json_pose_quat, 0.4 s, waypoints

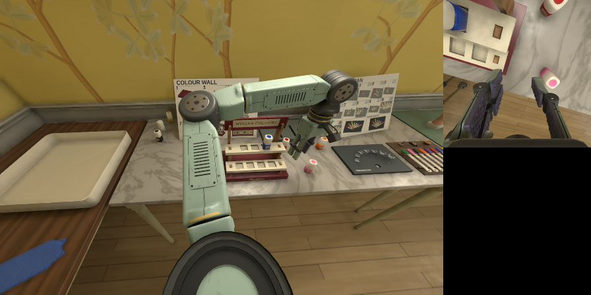R 645 -256 136, -1 0 -100, 45 -89 -1, 46. Base. Camera 237 7 547, 70 6 -72, 9 -100 0
{"arm": {"position": [0.645, -0.256, 0.136], "rotation": [0.003, -0.973, -0.231, 0.004], "gripper": 0.046}, "base": [0.000, 0.000, 0.000]}

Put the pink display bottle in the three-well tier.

{"arm": {"position": [0.651, -0.310, 0.114], "rotation": [0.002, -1.000, -0.013, 0.002]}}
